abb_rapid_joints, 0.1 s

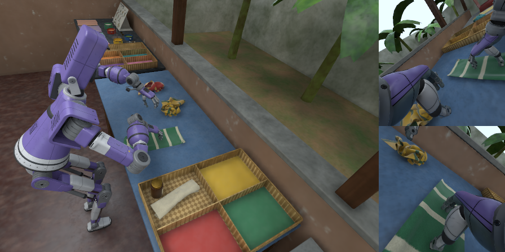R joints 81 33 -76 121 20 -93 80, 470 -52 19, 1 0 -100, 100 -5 1, 80, tips 15 -1 124, 21 94 125, 4 94 125, -13 95 122. L joints 95 64 -71 112 76 -42 2, 534 157 122, 15 -14 -98, -69 70 -21, 50, tips 15 -14 124, 21 -79 125, 4 -80 125, -13 -80 122. Torso joints 375. Base. Camera 139 -996 1025, 41 63 -66, 88 -45 11
T_ROB_R: MoveAbsJ [80.9,33.5,-75.9,121.0,19.9,-92.8,80.2], vmax, fine, tool0;
T_ROB_R: g_MoveTo 79.9;
T_ROB_R: Set_thumb [14.8,-1.0,124.1];
T_ROB_R: Set_index [20.9,93.9,125.2];
T_ROB_R: Set_middle [3.9,94.0,125.1];
T_ROB_R: Set_ring [-12.9,95.1,121.6];
T_ROB_L: MoveAbsJ [94.8,63.6,-71.0,112.5,76.2,-41.6,2.5], vmax, fine, tool0;
T_ROB_L: g_MoveTo 50.0;
T_ROB_L: Set_thumb [15.0,-14.2,124.3];
T_ROB_L: Set_index [21.2,-78.9,125.4];
T_ROB_L: Set_middle [4.0,-79.6,125.4];
T_ROB_L: Set_ring [-12.7,-80.0,121.6];
Set_torso [375.2];
Set_base [0.0,0.0,0.0];

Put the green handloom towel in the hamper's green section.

T_ROB_R: MoveAbsJ [80.7,33.5,-76.0,120.8,19.6,-92.4,80.3], vmax, fine, tool0;
T_ROB_R: g_MoveTo 80.2;
T_ROB_R: Set_thumb [14.9,-1.1,124.1];
T_ROB_R: Set_index [20.9,94.1,125.2];
T_ROB_R: Set_middle [3.9,94.1,125.1];
T_ROB_R: Set_ring [-12.9,95.3,121.6];
T_ROB_L: g_MoveTo 49.9;
T_ROB_L: Set_thumb [15.0,-14.1,124.3];
T_ROB_L: Set_index [21.3,-79.1,125.4];
T_ROB_L: Set_middle [3.9,-80.2,125.3];
T_ROB_L: Set_ring [-12.7,-79.5,121.6];
